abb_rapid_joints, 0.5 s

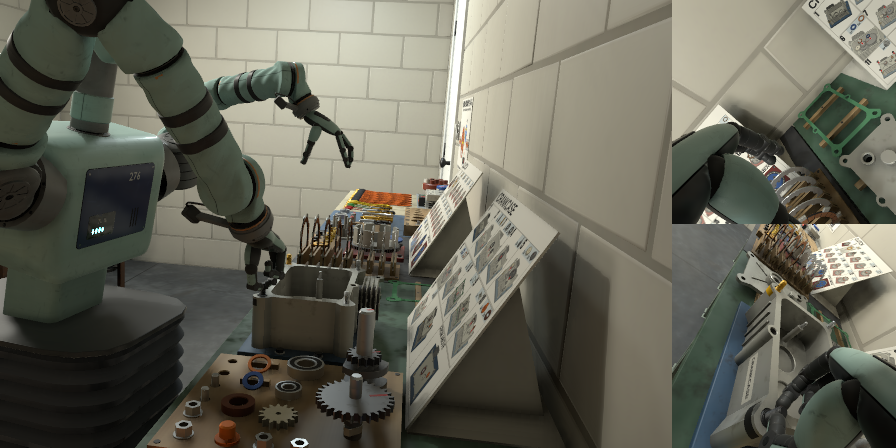R joints 147 47 -138 126 18 4 101, 401 -29 962, 0 0 -100, 30 95 0, 1, tips 15 27 90, 16 44 92, 5 37 54. L joints 89 136 -57 128 130 -79 53, 353 423 1132, 0 0 -100, -99 -16 0, 81, tips 13 10 103, 18 -89 104, 3 -90 105. Torso joints 201. Camera 741 -872 1241, -26 95 -18, 96 28 6
T_ROB_R: MoveAbsJ [146.5,46.7,-138.1,125.7,17.5,3.8,100.8], vmax, fine, tool0;
T_ROB_R: g_MoveTo 0.8;
T_ROB_R: Set_thumb [14.5,27.1,90.1];
T_ROB_R: Set_index [15.8,44.5,91.7];
T_ROB_R: Set_middle [5.3,36.5,54.4];
T_ROB_L: MoveAbsJ [88.5,136.1,-56.8,128.0,129.9,-79.1,53.4], vmax, fine, tool0;
T_ROB_L: g_MoveTo 80.6;
T_ROB_L: Set_thumb [12.7,10.3,103.3];
T_ROB_L: Set_index [17.8,-89.0,104.3];
T_ROB_L: Set_middle [3.4,-89.5,105.2];
Set_torso [200.7];

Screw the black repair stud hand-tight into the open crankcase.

T_ROB_R: MoveAbsJ [148.4,37.7,-125.3,134.1,77.5,-54.6,142.2], vmax, fine, tool0;
T_ROB_R: g_MoveTo 0.0;
T_ROB_R: Set_thumb [15.9,35.6,86.5];
T_ROB_R: Set_index [17.6,36.2,86.3];
T_ROB_R: Set_middle [5.2,37.0,53.3];
T_ROB_L: MoveAbsJ [88.5,136.0,-56.7,127.9,129.9,-79.1,53.4], vmax, fine, tool0;
